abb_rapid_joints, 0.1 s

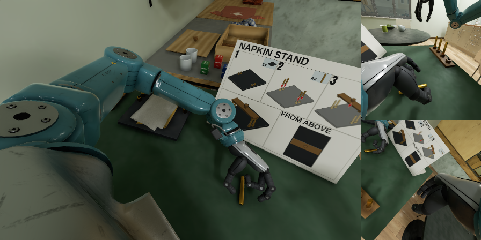R joints 52 46 -16 124 69 -97 8, 475 -228 167, 0 0 -100, 76 65 0, 30, tips 15 25 124, 21 69 126, 4 70 125. L joints 83 54 -98 108 129 -39 -17, 385 92 35, -57 -41 -71, -58 81 0, 34, tips 16 -14 115, 15 -82 117, 6 -44 74. Torso joints 225. Base. Head 52 46. Camera 153 64 480, 43 55 -72, 79 -62 0
T_ROB_R: MoveAbsJ [51.7,45.7,-16.1,124.4,69.4,-96.6,7.7], vmax, fine, tool0;
T_ROB_R: g_MoveTo 29.7;
T_ROB_R: Set_thumb [15.0,24.7,124.2];
T_ROB_R: Set_index [21.0,69.2,125.5];
T_ROB_R: Set_middle [4.1,69.6,125.2];
T_ROB_L: MoveAbsJ [83.2,54.3,-97.8,107.9,129.4,-39.2,-17.1], vmax, fine, tool0;
T_ROB_L: g_MoveTo 34.0;
T_ROB_L: Set_thumb [16.0,-13.7,114.9];
T_ROB_L: Set_index [15.4,-81.5,116.7];
T_ROB_L: Set_middle [6.1,-43.8,73.9];
Set_torso [225.5];
Set_base [0.0,0.0,0.0];
Set_head [52.0,45.8];

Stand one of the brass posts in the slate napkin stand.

T_ROB_R: g_MoveTo 29.8;
T_ROB_R: Set_thumb [15.1,24.5,124.3];
T_ROB_R: Set_middle [4.1,69.8,125.2];
T_ROB_L: MoveAbsJ [82.3,54.1,-98.5,108.9,128.2,-37.5,-16.6], vmax, fine, tool0;
T_ROB_L: g_MoveTo 29.9;
T_ROB_L: Set_thumb [16.0,-17.7,106.8];
T_ROB_L: Set_index [16.3,-75.5,107.7];
T_ROB_L: Set_middle [6.1,-43.8,75.0];
Set_head [51.8,45.8];
